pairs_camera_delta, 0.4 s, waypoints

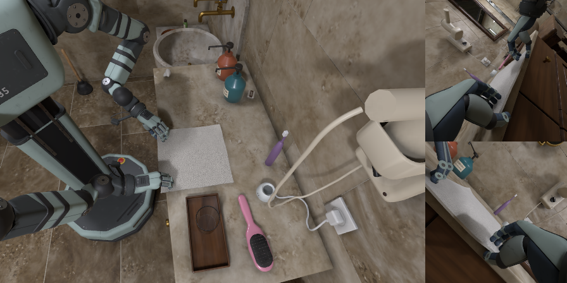R -166 142 762, 38 35 86, 90 -37 -25, 22, tips 13 24 104, 18 58 106, 4 59 106, -10 56 103. L -206 -14 859, 32 72 61, -79 -16 60, 29, tips 13 -19 104, 18 -61 105, 3 -62 105, -10 -58 102. Camera 737, 7 -53 -84

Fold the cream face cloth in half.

R: position x=-5 y=+1 z=-1 rotation rx=-0.1 ry=-0.4 rz=+0.2 grip=-13 thumb thumb_x=+0 thumb_y=+5 thumb_z=+0 index index_x=-1 index_y=-7 index_z=-1 middle middle_x=+0 middle_y=-9 middle_z=-1 ring ring_x=+0 ring_y=-5 ring_z=-1 | L: position x=+0 y=+3 z=-3 rotation rx=+0.2 ry=-0.3 rz=+0.4 grip=-9 thumb thumb_x=+0 thumb_y=-6 thumb_z=+0 index index_x=+0 index_y=+8 index_z=+0 middle middle_x=+0 middle_y=-1 middle_z=+0 ring ring_x=+0 ring_y=+8 ring_z=+0
